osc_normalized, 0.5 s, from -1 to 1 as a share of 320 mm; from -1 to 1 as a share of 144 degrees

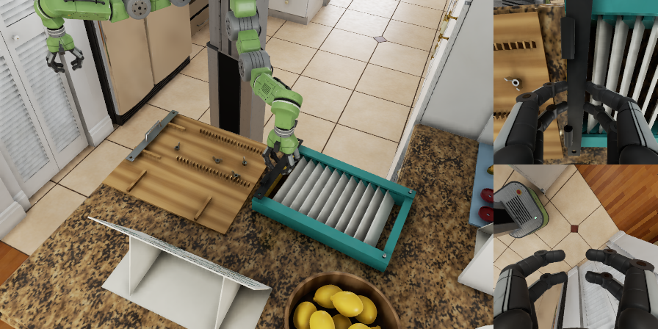R 489 -347 114, 0 0 -100, 90 -43 0, 27, tips 18 -21 130, 18 22 131, -18 22 131, -18 -21 131. L 318 566 78, -2 0 -100, -17 98 0, 22, tips 18 19 146, 18 -19 146, -18 -19 146, -18 19 146. Base. Camera 1123 1068 1053, -54 -43 -72, -65 76 3

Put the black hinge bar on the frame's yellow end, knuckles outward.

[0.000, -0.001, 0.000, 0.000, 0.000, 0.000, 0.58, 0.000, 0.000, 0.000, 0.000, 0.000, 0.000, 0.000, 0.000, 0.000, 0.000, 0.000, 0.000, 0.001, -0.002, -0.011, 0.000, 0.001, 0.004, 0.89, 0.000, 0.000, 0.000, 0.000, 0.000, 0.000, 0.000, 0.000, 0.000, 0.000, 0.000, 0.000, 0.000, 0.000, 0.000]
